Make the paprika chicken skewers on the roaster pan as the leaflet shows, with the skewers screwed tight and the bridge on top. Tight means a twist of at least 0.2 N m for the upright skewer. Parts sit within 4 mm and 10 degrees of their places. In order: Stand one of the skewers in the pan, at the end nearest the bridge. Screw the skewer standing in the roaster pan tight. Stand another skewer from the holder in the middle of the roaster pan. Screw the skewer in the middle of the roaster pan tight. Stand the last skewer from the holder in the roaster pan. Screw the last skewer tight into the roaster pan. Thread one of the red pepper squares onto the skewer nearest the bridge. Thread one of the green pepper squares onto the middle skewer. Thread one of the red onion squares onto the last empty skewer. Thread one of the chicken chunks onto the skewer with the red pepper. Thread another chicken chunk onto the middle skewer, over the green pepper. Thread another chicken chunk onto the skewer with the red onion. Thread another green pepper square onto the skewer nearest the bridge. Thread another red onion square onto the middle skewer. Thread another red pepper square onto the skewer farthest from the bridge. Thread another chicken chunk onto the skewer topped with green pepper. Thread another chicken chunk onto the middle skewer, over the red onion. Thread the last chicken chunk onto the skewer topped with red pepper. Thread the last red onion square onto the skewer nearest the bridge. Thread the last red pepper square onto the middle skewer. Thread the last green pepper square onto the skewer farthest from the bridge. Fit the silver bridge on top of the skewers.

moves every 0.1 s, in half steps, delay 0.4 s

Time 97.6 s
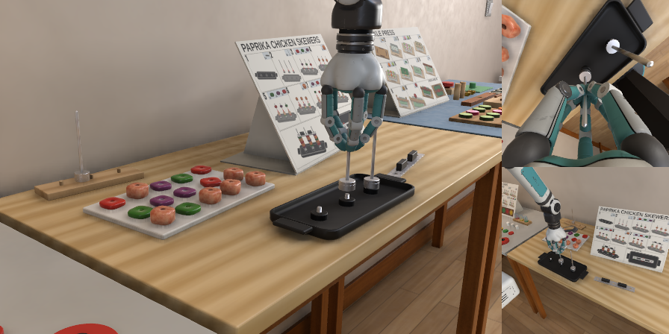C517 R542557466500600500560500420002t500491646i507496646m505507646r494508646l491497646e590413428

R502506501
hold
hold
R503504499
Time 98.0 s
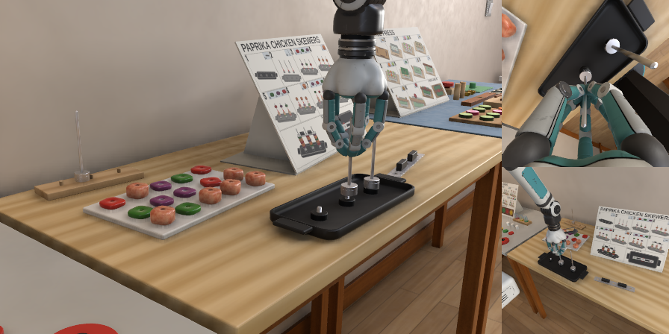C517 R543560466500600500560500420002t500491646i507497645m505507646r494508646l491497646e589414429

hold
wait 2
R502496501
R502490501
R503486499
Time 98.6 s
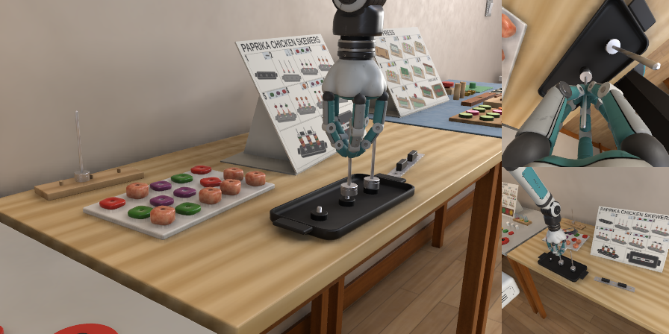C517 R543560466500600500560500420002t500491646i507497645m505507646r494508646l491497646e588414429

R504484499i495501497l505502497
hold
hold
hold
hold
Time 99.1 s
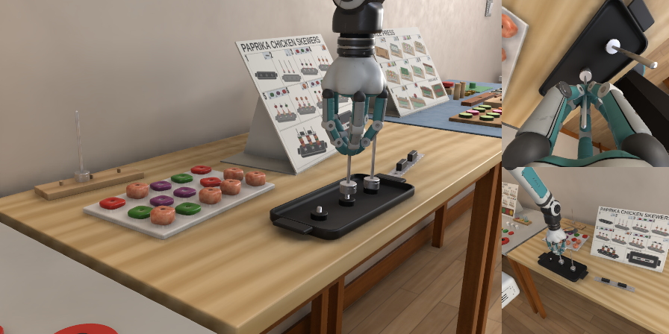C517 R542558466500600500560500420002t500491646i507497645m505507646r494508646l490497646e589413428

hold
hold
hold
R498502499
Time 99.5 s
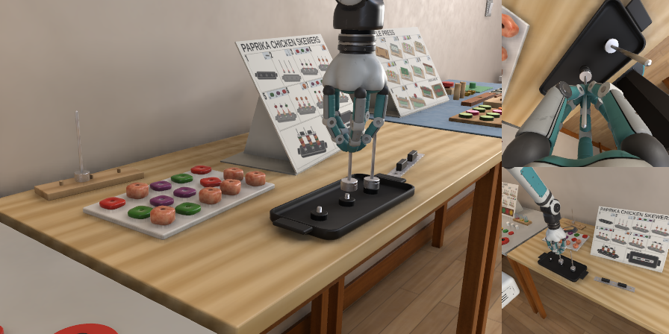C517 R543557466500600500560500420002t500491646i508496645m505507646r494508646l491497646e590413428

R496506499
R498508499
R501510498
R503510499
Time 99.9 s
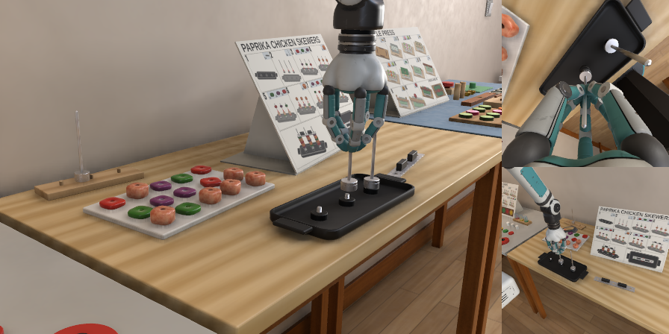C517 R543557466500600500560500420002t500491646i508496645m505507646r494508646l491497646e590413428

R503506499
R504504499
Rt500505497i495501498l504502498
hold
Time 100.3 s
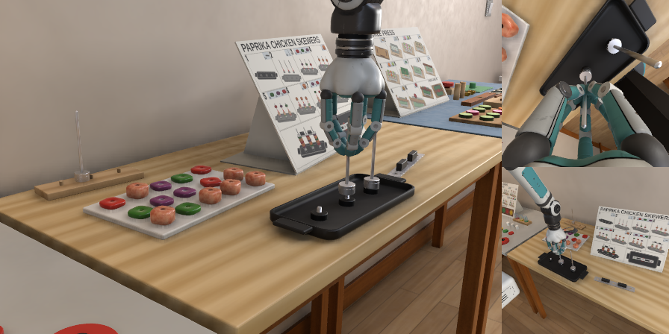C517 R542560465500600500560500420002t500491646i508496645m505507646r494508646l491497646e588414429

R504504499
Rm497497498r504494496
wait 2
R504498499
R504490499
R504486499i494500496l505502497
R503484499
hold
